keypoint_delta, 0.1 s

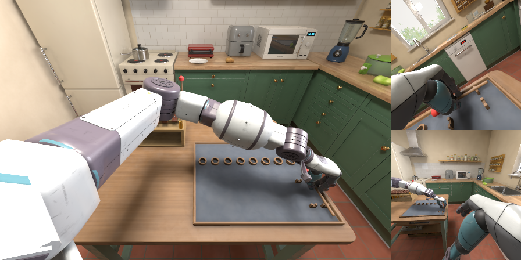R 585 220 -249, -47 83 30, 33 -15 93, 119, tips 21 -13 152, 30 130 154, 6 130 155. L 459 536 342, 19 98 0, -98 19 0, 3, tips 21 -47 153, 34 -70 155, 9 -70 154. Base. Head 40 38. Camera 1372, 0 61 79, 100 0 0

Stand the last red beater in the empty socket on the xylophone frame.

R500500500t500500500i500500500m500500500 L491476503507499502498501502t501486495i498508497m499507497 B500500500
